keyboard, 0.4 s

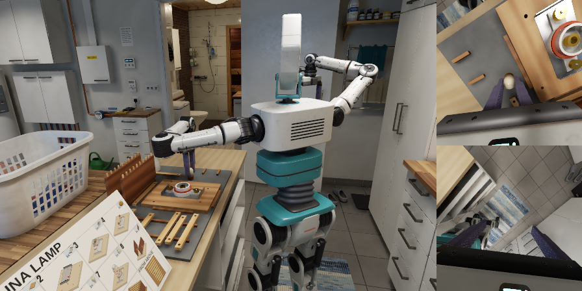R 511 327 1601, 0 100 0, 91 0 42, 128. L -164 589 1305, 1 100 0, -55 1 -83, 30. Base. Camera 647, -1 33 94, 100 3 0

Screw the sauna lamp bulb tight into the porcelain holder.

L> r10 x2
